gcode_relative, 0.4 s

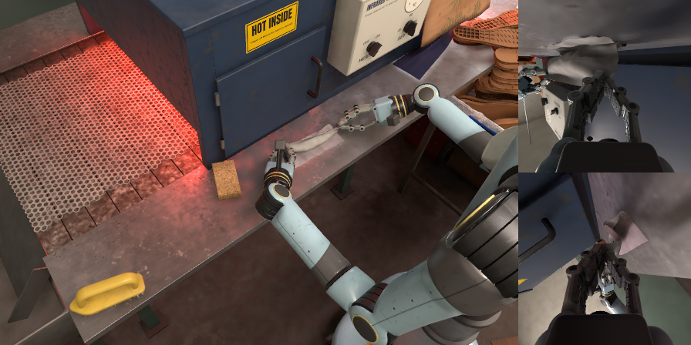R 533 -63 66, 53 76 -37, -57 0 -82, 3. L 557 134 66, 64 -68 -35, 73 69 1, 1. Camera 38 615 934, 47 -36 -81, -61 -79 0

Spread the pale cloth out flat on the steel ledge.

T1 G91 G1 X-6.6 Y0.3 Z65.1 A0.0 B0.0 C0.0 S5.4
T2 G91 G1 X-19.8 Y-0.3 Z62.9 A0.0 B0.0 C0.0 S0.0
